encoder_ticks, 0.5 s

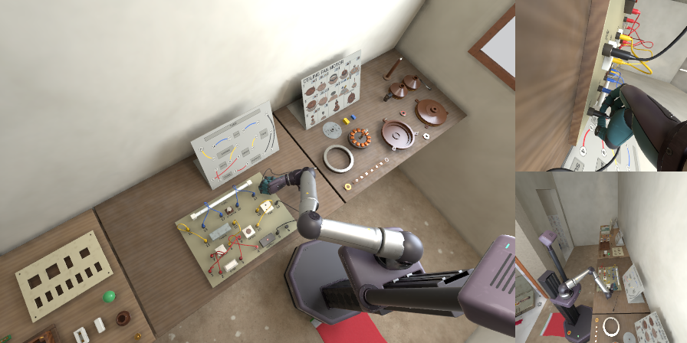R joints -59 90 -55 90 -28 -95 -22, 550 359 44, 68 58 -44, -64 77 2, 0, tips 15 36 106, 19 55 108, 6 45 62, -10 43 56, -22 41 51. Torso joints 728. Base. Camera 116 640 1323, 35 -21 -91, -32 -94 9
1374,3069,1417,3072,1724,969,1797,0,15,36,106,19,55,108,6,45,62,-10,43,56,-22,41,51,728,0,0,2048

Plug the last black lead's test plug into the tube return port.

1374,3066,1419,3074,1721,969,1794,0,18,45,102,21,46,103,6,45,62,-10,42,57,-21,41,51,728,0,0,2048
